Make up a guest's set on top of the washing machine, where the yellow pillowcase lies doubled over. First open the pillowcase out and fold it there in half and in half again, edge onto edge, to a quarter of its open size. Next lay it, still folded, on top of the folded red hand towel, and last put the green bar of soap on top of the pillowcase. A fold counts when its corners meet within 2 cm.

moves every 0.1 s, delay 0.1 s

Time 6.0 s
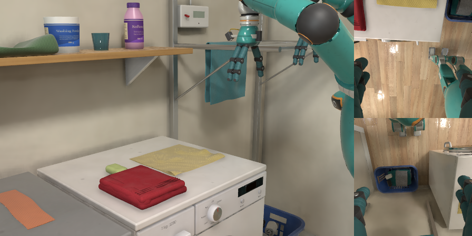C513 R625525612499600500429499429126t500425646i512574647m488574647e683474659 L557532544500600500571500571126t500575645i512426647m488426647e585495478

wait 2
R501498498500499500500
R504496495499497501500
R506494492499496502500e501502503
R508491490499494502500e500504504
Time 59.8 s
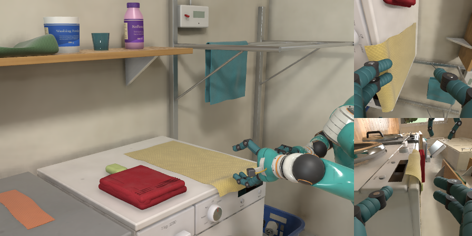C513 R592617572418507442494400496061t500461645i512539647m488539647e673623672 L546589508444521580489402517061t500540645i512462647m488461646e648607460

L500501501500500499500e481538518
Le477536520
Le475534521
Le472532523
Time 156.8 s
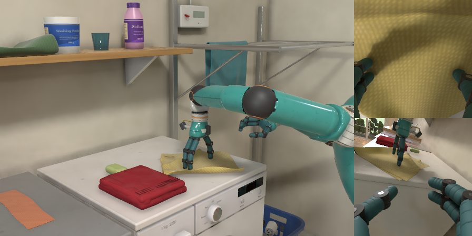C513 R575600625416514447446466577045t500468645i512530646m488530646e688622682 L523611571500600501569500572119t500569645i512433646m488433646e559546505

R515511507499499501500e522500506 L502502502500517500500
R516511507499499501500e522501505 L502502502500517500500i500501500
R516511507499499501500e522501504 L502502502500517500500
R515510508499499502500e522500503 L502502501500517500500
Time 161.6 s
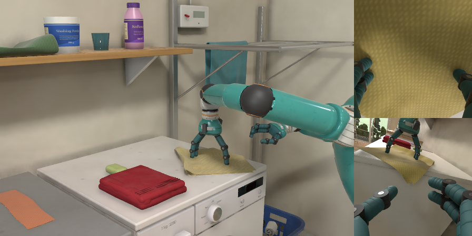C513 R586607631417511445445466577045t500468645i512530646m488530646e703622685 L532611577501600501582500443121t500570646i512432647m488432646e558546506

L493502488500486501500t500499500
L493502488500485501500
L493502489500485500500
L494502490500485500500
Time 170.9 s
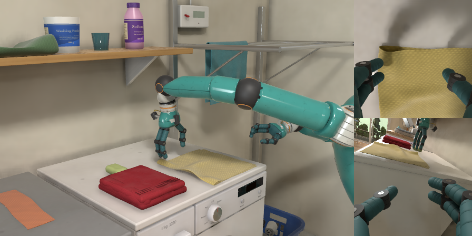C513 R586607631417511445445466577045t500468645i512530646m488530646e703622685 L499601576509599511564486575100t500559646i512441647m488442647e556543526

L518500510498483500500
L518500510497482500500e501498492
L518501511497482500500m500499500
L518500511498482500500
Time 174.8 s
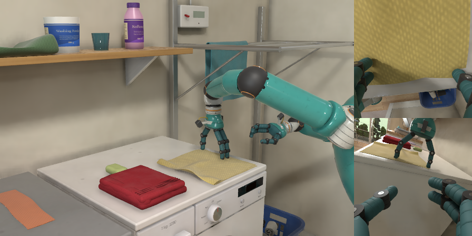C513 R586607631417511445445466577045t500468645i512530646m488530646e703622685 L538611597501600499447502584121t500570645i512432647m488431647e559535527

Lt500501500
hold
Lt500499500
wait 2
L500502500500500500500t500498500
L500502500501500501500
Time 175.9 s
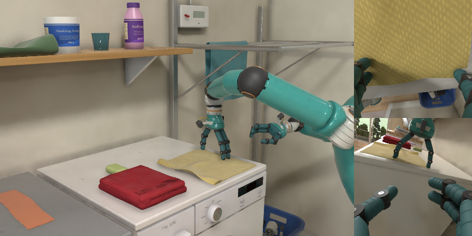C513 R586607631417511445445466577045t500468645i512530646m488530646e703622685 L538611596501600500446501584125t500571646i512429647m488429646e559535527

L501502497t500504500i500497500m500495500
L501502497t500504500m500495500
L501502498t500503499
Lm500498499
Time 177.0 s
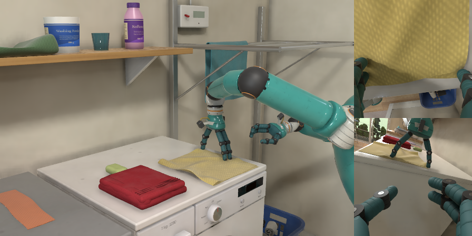C513 R586607631417511445445466577045t500468645i512530646m488530646e703622685 L539611595501600499447501585126t500575645i512426646m488424646e559535525

L497482493500498500500t500499500
L494485485500496500500t500497501i500501501m500503501
L489491473501494500500t500493503i500505502m500505502
L486495464501492500500t500498500i500501500m500501500
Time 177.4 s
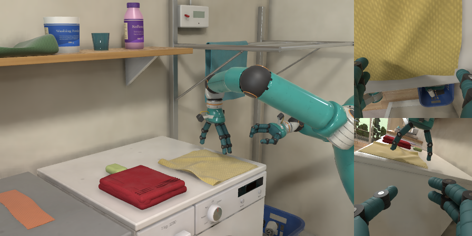C513 R586607631417511445445466577045t500468645i512530646m488530646e703622685 L537604591500600500443500582126t500574646i512427647m488427647e560535518

L486495461500491500500t500496501i500503501m500503501
L486495462500491500500t500501499i500500499m500500499
L486496463500491500500t500499499i500503499m500503499
L488497469499492500500i500501499m500501499
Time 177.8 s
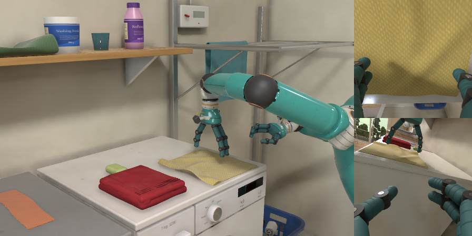C513 R586607631417511445445466577045t500468645i512530646m488530646e703622685 L531601574500600501433499574123t500570646i512430648m488430647e561542502

L494498485t500495501i500502501m500502501
L499499497t500499500i500501500m500501500
Lt500496501i500504501m500504501
L500500500t500492502i500507501m500508501
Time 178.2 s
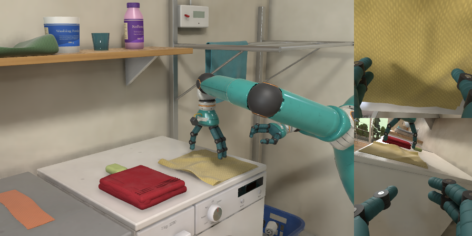C513 R586607631417511445445466577045t500468645i512530646m488530646e703622685 L529600568500600501429500570118t500567646i512433647m488433647e561544500

L497500501500503500500t500502499i500499499m500499499
L493500503500511500500
L491500505500517500500
L490501506500518500500
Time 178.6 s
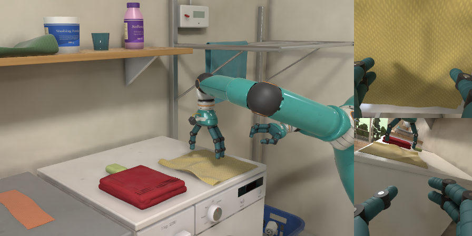C513 R586607631417511445445466577045t500468645i512530646m488530646e703622685 L527600569500600500437500578117t500568646i512433647m488434647e561542502

L489501505500518500500
L489500505500518500500e497500509
L489500505500518500500e497500509
L489501505500518500500
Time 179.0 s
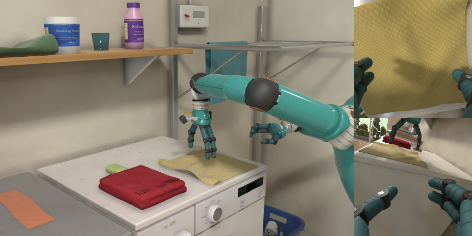C513 R586607631417511445445466577045t500468645i512530646m488530646e703622685 L522601571501600500460500592119t500569645i512433647m488433647e560541507

L489500505501518501500
L490500505501519501500
L490500505500518500500t500499500i500501500m500501500
L489500505500518500500
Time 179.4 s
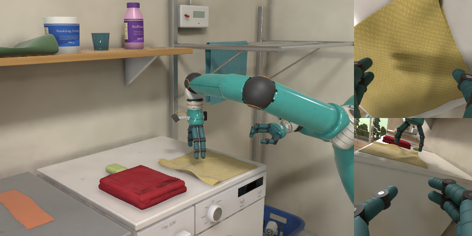C513 R586607631417511445445466577045t500468645i512530646m488530646e703622685 L517601573500600501487499599119t500569645i512433647m488433647e559540511

L489500505500518500500
L489500505500518500500
L489500505500518501500
L489500506500519501500
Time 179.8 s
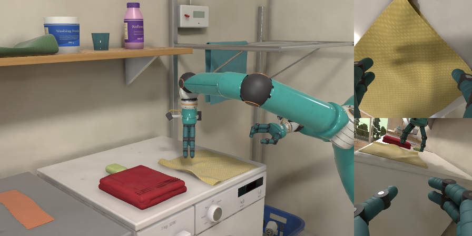C513 R586607631417511445445466577045t500468645i512530646m488530646e703622685 L512601575500600500514500599117t500568645i512434647m488434647e558539516

L490500506500519500500
L490501505500518500500
L489500505500518500500
L489500505500518500500
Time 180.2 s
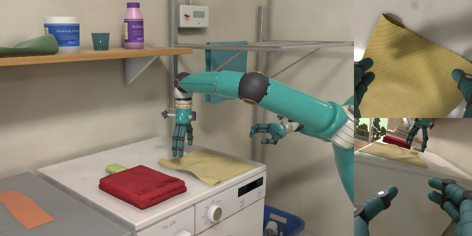C513 R586607631417511445445466577045t500468645i512530646m488530646e703622685 L508601577500600500541500591117t500568645i512434647m488434647e557539522

L489501505500518501500
L489502505500518501500
L491504505500516500500
L494508503500511500500
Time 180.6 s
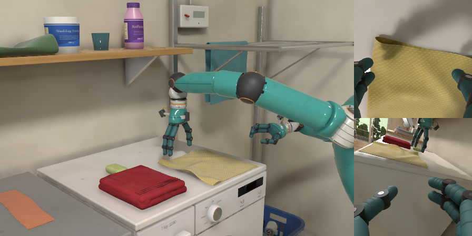C513 R586607631417511445445466577045t500468645i512530646m488530646e703622685 L503602580500600500564500577117t500568645i512434647m488434647e557540528

L496512501500506500500
L498513500
L499513500
L500512500
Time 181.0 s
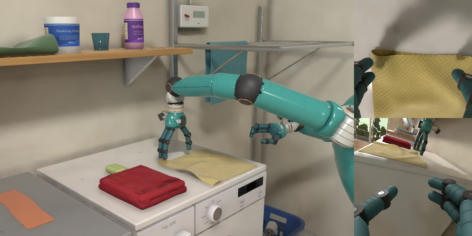C513 R586607631417511445445466577045t500468645i512530646m488530646e703622685 L501607580500600500570500571117t500568645i512434647m488434647e556541529

L500510500
L500510500
L500508500
hold
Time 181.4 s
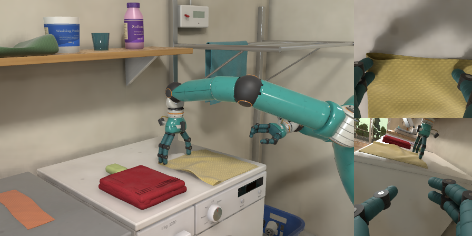C513 R586607631417511445445466577045t500468645i512530646m488530646e703622685 L501611580500600500570500571117t500568645i512434647m488434647e555542529

L500502500t500499500
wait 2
Li500501500m500501500
L500502501500501501500t500502500i500498500m500498500
L501502502t500503500
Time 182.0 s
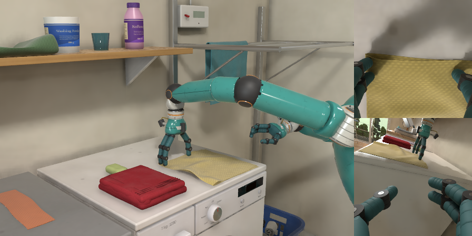C513 R586607631417511445445466577045t500468645i512530646m488530646e703622685 L502611580499600500570500571118t500568645i512433646m488433646e556542529

L502502502t500506500i500495500m500495500
L502502502i500495500m500495500
L502502502t500507500i500494500m500494500e499503499
L503502502t500505500i500498500m500497500
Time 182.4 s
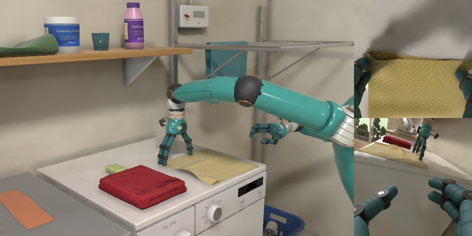C513 R586607631417511445445466577045t500468645i512530646m488530646e703622685 L502612581499600501571500571126t500575645i512426646m488426646e555543529

L502502501m500500501
hold
Lt500498501m500501500
Lt500497501
hold
Lt500496501
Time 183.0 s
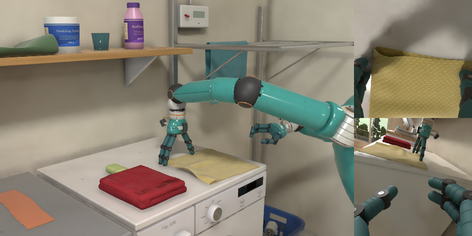C513 R586607631417511445445466577045t500468645i512530646m488530646e703622685 L503612582500600501571500571126t500579644i512426646m488426647e555543528

Lt500496502
Lt500495502
Lt500495502
L500498500t500494502
L500490499
L501483499
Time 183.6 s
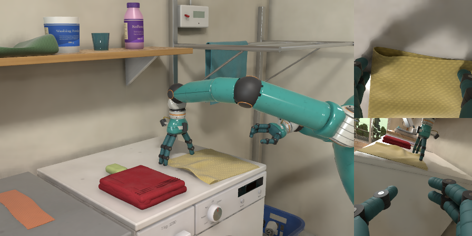C513 R586607631417511445445466577045t500468645i512530646m488530646e703622685 L503611582500600501571500571126t500574646i512426646m488426646e556542528

L504480498t500501500
L511483493t500501499i500501500m500501500
L520489487500501500500
L528493482500502499500i500502501m500502501
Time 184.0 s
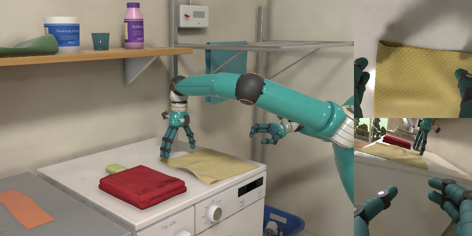C513 R586607631417511445445466577045t500468645i512530646m488530646e703622685 L506603580499600500571501571126t500573646i512427646m488427646e557539521

L534495479500503499500t500495502i500505502m500505502
L537496477500503499500t500499500i500501500m500501500
L537496477500503499500t500495502i500504501m500504501
L537496477500503499500t500499499i500500499m500500499
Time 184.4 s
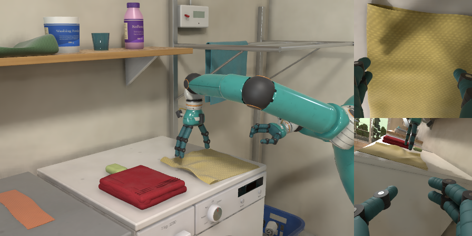C513 R586607631417511445445466577045t500468645i512530646m488530646e703622685 L522601571499600501574500568124t500571646i512430647m488430647e560543503

L537496477500503499500t500498500i500502500m500501500
L530497481t500501499i500500499m500500499
L515499490499501499500t500499500i500501500m500501500
Lt500493502i500505502m500506502
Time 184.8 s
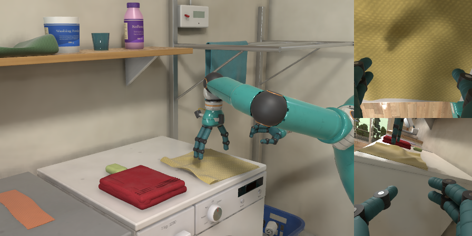C513 R586607631417511445445466577045t500468645i512530646m488530646e703622685 L536599562499600501576500565121t500569646i512432647m488431647e563550492

L500500501t500499500i500501500m500501500
Lt500495501i500504501m500504501
L500505500t500491501i500507501m500507501
L500515500t500504499i500498499m500498499
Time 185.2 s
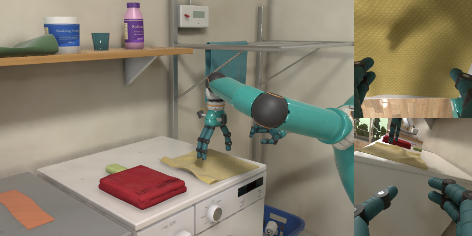C513 R586607631417511445445466577045t500468645i512530646m488530646e703622685 L536599562500600501576500565112t500564647i512435648m488435648e563549492

L500522500t500507498
L500523500
L499520500
L500515500
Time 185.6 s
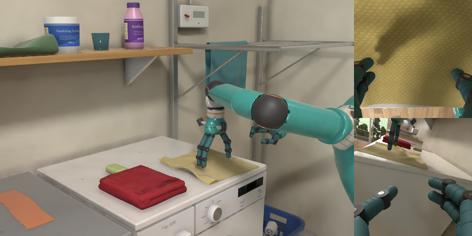C513 R586607631417511445445466577045t500468645i512530646m488530646e703622685 L536608562500600500576500565118t500569646i512433647m488433647e563550492

L500509500
L500504500
hold
hold
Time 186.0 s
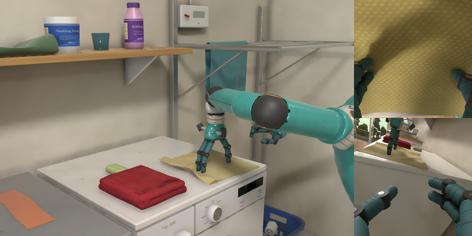C513 R586607631417511445445466577045t500468645i512530646m488530646e703622685 L536611562500600501576500565120t500569646i512432647m488432647e563550492

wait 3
L500503499
L504503495500499500500t500500499m500500499
L508503490500497500500
L510502487500496499500
L511502487500496499500i500501500e507508485
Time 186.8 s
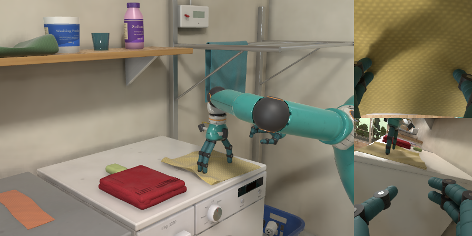C513 R586607631417511445445466577045t500468645i512530646m488530646e703622685 L538611560499600501575500567121t500569645i512431646m488432646e564553488

L511502487500496499500t500500501i500501500
L511502487500496499500m500500501
L510502487500496499500
L510502487500496499500
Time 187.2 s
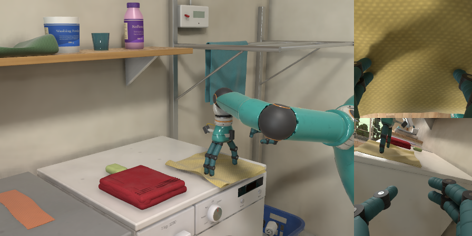C513 R586607631417511445445466577045t500468645i512530646m488530646e703622685 L543611555499600501571499571122t500570645i512431646m488431646e567557483

Lm500501501
L502501497t500499501i500502501
L501494498m500502501
L501486499500499499500
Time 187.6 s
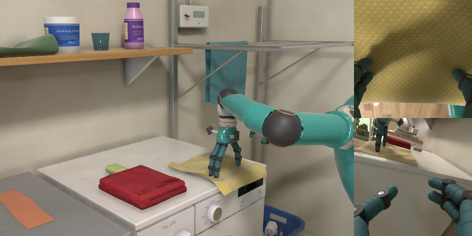C513 R586607631417511445445466577045t500468645i512530646m488530646e703622685 L545611552500600501569499572121t500570646i512432646m488431647e568559481

L500483502500497500500t500499500i500501500m500501500
L500486506499494500500t500500499m500499500
L500491511500489500500t500497501i500503501m500502501
L501496514500485500500t500501500i500499500m500499500
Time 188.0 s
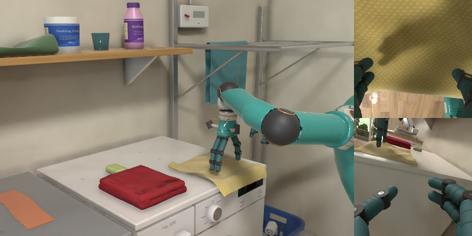C513 R586607631417511445445466577045t500468645i512530646m488530646e703622685 L545605554500600500564500577119t500569646i512434647m488432647e567556483

L502498516500483500500t500497500i500502500m500502500
L501499517500483500500t500500499i500499499m500500499
L501499516500483500500t500497500i500502500m500501500
L501499516500483500500t500501499i500499499m500500499
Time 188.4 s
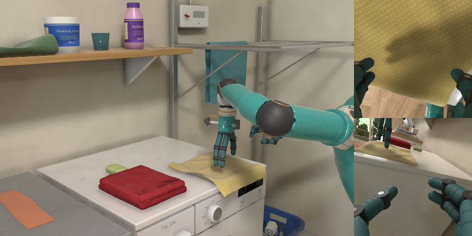C513 R586607631417511445445466577045t500468645i512530646m488530646e703622685 L545604561500600500542500591115t500567646i512435647m488434647e564552489

L501499516500483500500i500499500
L501499517500483500500t500501500i500499500m500499500
L501499517500483500500m500500499
L501499516500483500500m500501500
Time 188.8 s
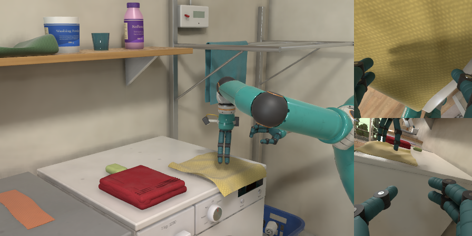C513 R586607631417511445445466577045t500468645i512530646m488530646e703622685 L546603568500600500518500598117t500567645i512434647m488433647e562547496

L501499516500483500500
L501499516500483500500t500499500m500501500
L501499516500483500500i500501500
L501499516500483500500
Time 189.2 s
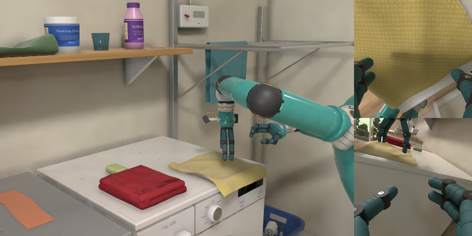C513 R586607631417511445445466577045t500468645i512530646m488530646e703622685 L546603575501600500492500600115t500567646i512434647m488435646e561542502

L501499517500483500500
L501500516500483500500m500501500
L501499516500483500500t500499500i500501500e497496516
L501499516500483500500t500500499
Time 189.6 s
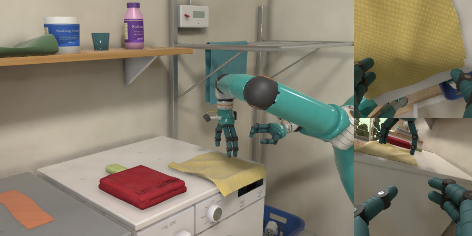C513 R586607631417511445445466577045t500468645i512530646m488530646e703622685 L546603582501600499466501594114t500566646i512435647m488436646e560539509

L501499516500482500500t500496501i500503501m500504501
L501499516501484501500t500499500i500501500m500500501
L501499510501491501500m500499500
L500500503500497500500i500499499
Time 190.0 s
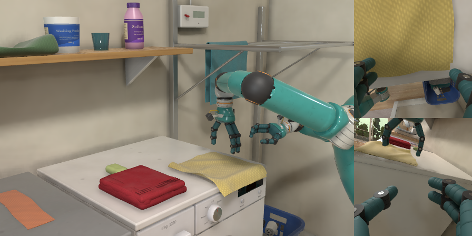C513 R586607631417511445445466577045t500468645i512530646m488530646e703622685 L547602589500600500445500583110t500564646i512437647m488437647e559537515

Lt500501500
Li500499500
L501502499
L502508499
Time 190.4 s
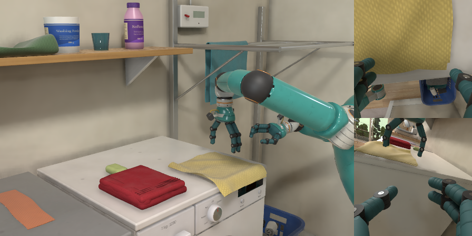C513 R586607631417511445445466577045t500468645i512530646m488530646e703622685 L547603589501600500444501583112t500565646i512436646m488436647e559537515

L503516499
L502518499
L502515500
L501512500
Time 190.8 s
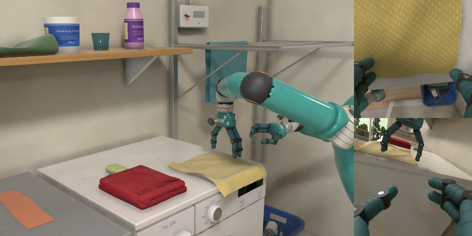C513 R586607631417511445445466577045t500468645i512530646m488530646e703622685 L548609588501600500444501583112t500565646i512436647m488436647e559538515

L500509500
L500505500
Lt500503500i500498500m500498500
L501503499i500498500
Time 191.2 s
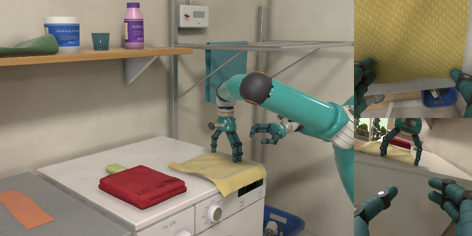C513 R586607631417511445445466577045t500468645i512530646m488530646e703622685 L548611589501600500444500583114t500566646i512435647m488435646e559538516

L501503498t500505499i500496500m500496500
L501503497t500505499i500495500m500495500
L501503496t500506499i500495500m500494500
L502502496t500506500i500495500m500494500
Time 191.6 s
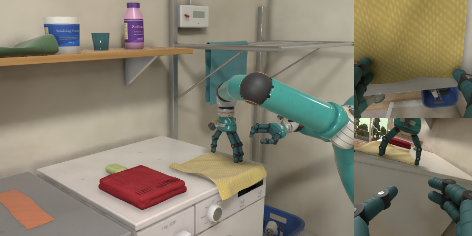C513 R586607631417511445445466577045t500468645i512530646m488530646e703622685 L549611588501600500444501583124t500571645i512430647m488431647e559538515

Lt500504500m500495500
Lt500500501i500498500
Lt500498500
Lt500497500i500501500m500502500
Lt500498500i500502500
Li500502500m500503500
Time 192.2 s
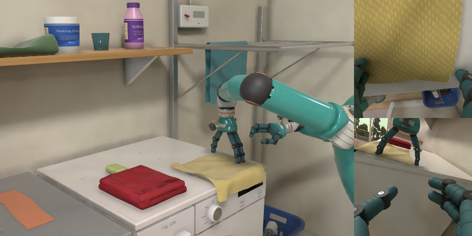C513 R586607631417511445445466577045t500468645i512530646m488530646e703622685 L549612587501600499444501583126t500573645i512426646m488425646e559539515

L500501499i500503500m500504501
hold
Li500503501m500504502
Lm500505502
